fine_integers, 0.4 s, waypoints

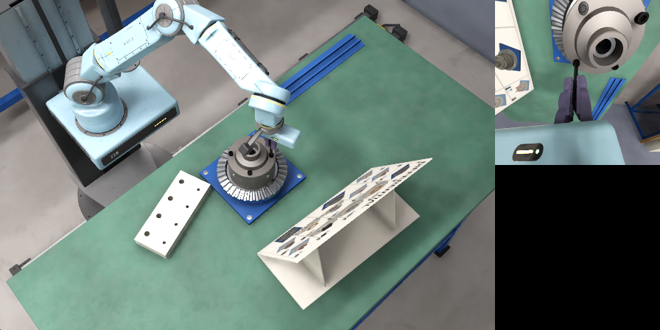R 597 235 188, 0 0 -100, -94 -34 0, 5. Base. Camera 1176 -290 1453, -39 30 -87, 66 75 -4
59729,23475,18785,-25656,18085,-58,536,0,0,0

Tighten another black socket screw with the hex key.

59682,23653,18581,-20702,23588,18,0,-1,3,0
